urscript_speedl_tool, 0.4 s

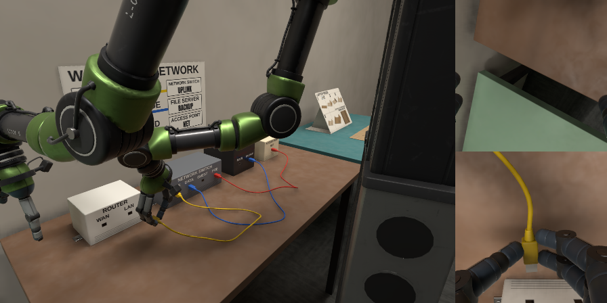R -197 428 636, -11 99 0, -53 -6 -85, 11, tips 0 -15 145, 12 13 146, -12 13 146. L -491 365 541, -30 94 15, 84 34 -42, 126, tips 0 75 145, 12 -74 147, -12 -74 147. Base. Camera 514, 0 35 94, 100 0 0

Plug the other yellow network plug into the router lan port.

speedl(in_tool([-0.103, 0.003, 0.049, 0.07, 0.07, 0.22]), a=5) # right
rq_move(255) # right
set_thumb([0.000, 0.007, -0.003]) # right
set_index([0.000, -0.005, 0.000]) # right
set_middle([0.000, -0.007, -0.002]) # right
speedl(in_tool([0.000, 0.000, 0.000, 0.00, 0.00, 0.00]), a=5) # left
rq_move(0) # left
set_thumb([0.000, 0.000, 0.000]) # left
set_index([0.000, 0.000, 0.000]) # left
set_middle([0.000, 0.000, 0.000]) # left
set_base([0.000, 0.000, 0.000])
